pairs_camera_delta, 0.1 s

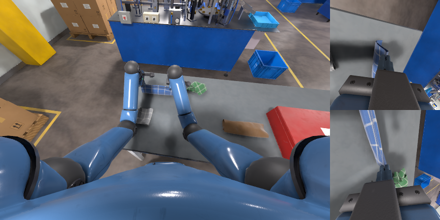R 61 -161 780, 5 13 99, 12 -99 12, 2. L -158 -188 795, 6 13 99, 12 -99 12, 2. Base. Head 0 58. Camera 1482, 0 -53 -85

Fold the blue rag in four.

R: position x=-2 y=+16 z=+4 rotation rx=+2.0 ry=+0.4 rz=-0.3 grip=-2 | L: position x=-1 y=+16 z=+4 rotation rx=+2.5 ry=+0.4 rz=-0.3 grip=-1 | base forward=+0 left=+0 turn_left=+0.0
